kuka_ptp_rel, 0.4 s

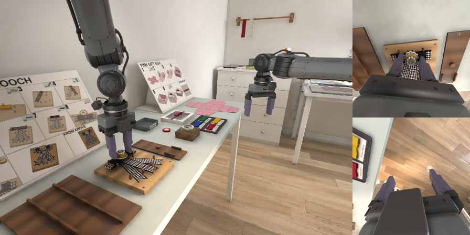R joints 15 -9 -31 78 6 -95 27, 463 12 74, 0 0 -100, 0 -100 0, 94. L joints 6 82 -48 88 -49 -7 -56, 281 578 48, 0 0 -100, 57 -82 -1, 41. Torso joints 610. Base. Camera -258 500 344, 93 -16 -34, -17 -98 -1

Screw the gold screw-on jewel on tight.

L: PTP_REL {A1 -0.09, A2 1.36, A3 0.26, A4 1.46, A5 -0.31, A6 0.38, A7 0.94}
